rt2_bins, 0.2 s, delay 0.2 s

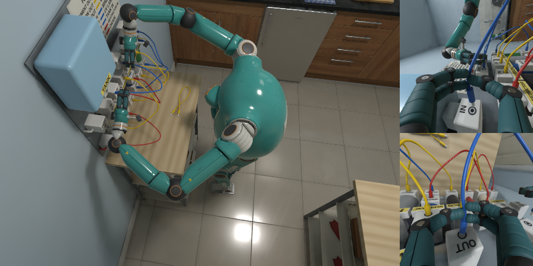R 550 -49 1221, 7 37 -92, -17 92 36, 0, tips 0 -11 130, 12 6 131, -12 5 131. L 519 121 1253, 7 -96 26, 19 -24 -95, 0, tips 0 11 130, 12 -4 131, -12 -5 132. Base. Camera 104 743 2109, 7 -48 -88, -99 -15 0

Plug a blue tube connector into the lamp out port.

0 130 128 129 128 128 128 255 128 128 128 128 128 128 128 128 128 128 128 128 128 128 128 255 128 128 128 128 128 128 128 128 128 128 128 128
